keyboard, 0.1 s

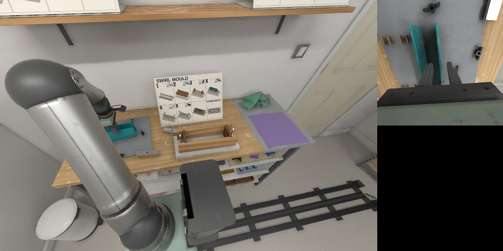R -399 571 477, 0 100 0, 27 0 -96, 30. Base. Head -100 48. Camera 1526, 0 74 67, 100 0 0

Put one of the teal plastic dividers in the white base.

> f5
